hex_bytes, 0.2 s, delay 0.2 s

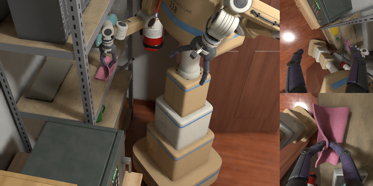R -163 1215 1439, -2 100 -3, -98 -2 21, 0, tips 0 -8 148, 0 9 149. L 176 790 923, -37 91 16, -72 -39 57, 126, tips 0 75 146, 0 -74 147. Camera 2200, 1 70 71, 100 -1 0

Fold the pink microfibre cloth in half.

7FC80380280D807800FFF8008008008008008008007FF800800800800000800800800800800800
